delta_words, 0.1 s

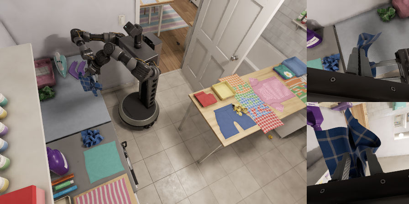R -361 1054 881, 24 7 -97, 97 0 24, 34. L -392 954 837, -66 72 -20, 4 30 95, 2. Base. Camera 2238, 8 83 56, 100 -9 0

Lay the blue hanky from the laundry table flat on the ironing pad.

R right 2 near 10 tipaway 0 L away 1 tipaway 0 open 1 B500500500
